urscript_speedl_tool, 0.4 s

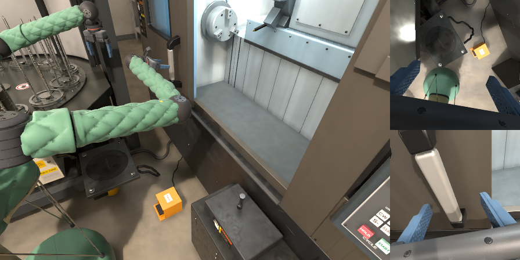R -193 534 1267, 72 32 62, 64 4 -77, 80. L -520 434 1168, 0 100 0, 96 0 -27, 110. Camera 1580, 0 64 76, 100 0 0

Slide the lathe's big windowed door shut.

speedl(in_tool([0.072, -0.058, 0.154, 0.05, 0.09, -0.10]), a=5) # right
rq_move(69) # right
speedl(in_tool([0.000, 0.000, 0.000, 0.00, 0.00, 0.00]), a=5) # left
rq_move(0) # left
